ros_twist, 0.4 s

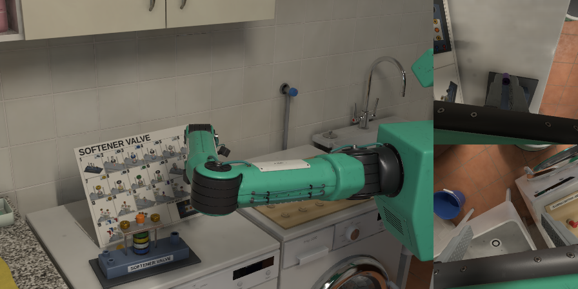R 460 -332 216, 0 0 -100, 0 100 0, 110. L 344 583 129, 1 -1 -100, -97 -23 0, 12. Base. Camera -1030 911 869, 90 -25 -37, -26 -97 2

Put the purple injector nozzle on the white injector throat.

right_twist: {linear: {x: 0.000, y: 0.001, z: 0.000}, angular: {x: 0.00, y: 0.00, z: 0.00}}
right_gripper: {position: 0.110}
left_twist: {linear: {x: -0.116, y: 0.174, z: -0.029}, angular: {x: -0.01, y: -0.01, z: 0.00}}
left_gripper: {position: 0.000}
cmd_vel: {linear: {x: 0.000, y: 0.000}, angular: {z: 0.000}}
